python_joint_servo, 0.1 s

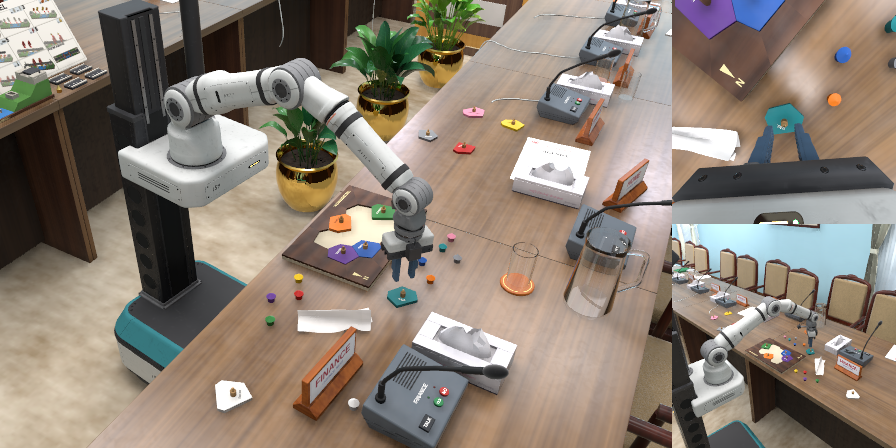R joints 2 60 61 1 58 32, 760 -18 74, -1 1 -100, 57 82 1, 30. Torso joints 486. Base. Camera 1315 -1108 1105, -46 66 -59, 81 59 3
arm.servo_j([0.029, 1.055, 1.071, 0.016, 1.020, 0.567])
arm.gripper.move(0.030)
torso.move(0.486)
base.move(0.000, 0.000, 0.000)

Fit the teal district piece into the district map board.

arm.servo_j([0.032, 1.097, 1.033, 0.009, 1.011, 0.521])
